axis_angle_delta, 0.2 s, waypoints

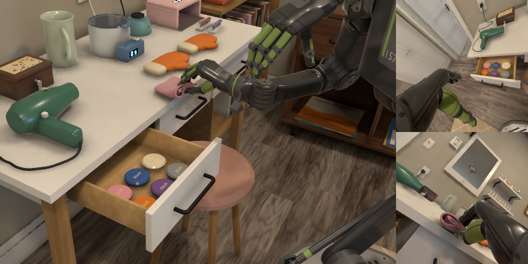R 429 -439 149, 59 -56 -58, 44 -38 82, 8, tips 15 29 126, 22 53 126, 4 52 127, -13 49 122, -27 49 110. L 359 -51 384, 0 0 -100, -100 0 0, 96, tips 15 12 123, 21 -106 124, 4 -106 125, -13 -107 122, -28 -104 102. Camera 728 600 706, -26 -79 -55, -96 28 5

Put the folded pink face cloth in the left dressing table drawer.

right position: 2.1 5.7 3.2; rotation: 0.05 0.05 1.00 14.2; gripper: 0.1; thumb: 0.2 1.8 -0.5; index: -0.1 -0.9 -0.3; middle: 0.0 -0.8 -0.3; ring: 0.0 -0.1 -0.1; little: 0.0 0.0 0.0
left position: -0.1 0.0 0.1; rotation: -0.79 -0.62 0.01 0.1
